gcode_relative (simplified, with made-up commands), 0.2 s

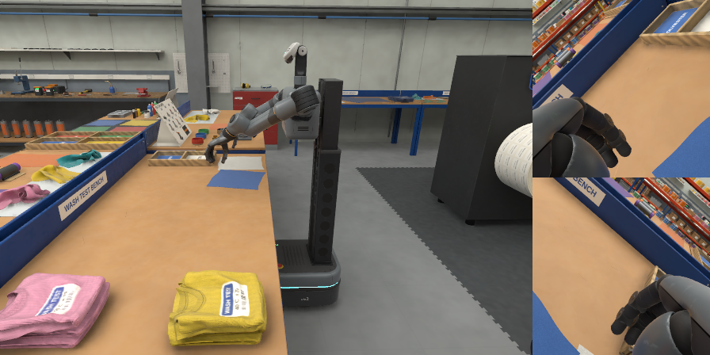R 434 -15 139, 7 1 -100, 100 7 7, 35, tips 17 21 124, 26 72 125, 6 72 124, -15 73 121. L 467 255 141, 5 -1 -100, -96 28 -5, 35, tips 17 -22 124, 26 -73 125, 6 -72 125, -15 -73 121. Base. Camera 299 1761 606, -4 -94 -35, -100 4 1

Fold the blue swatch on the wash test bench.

T1 G91 G1 X-17.5 Y11.6 Z-13.4 A0.2 B0.9 C-3.0 S34.6
T2 G91 G1 X-19.9 Y0.6 Z-13.9 A0.0 B-0.2 C2.2 S33.9
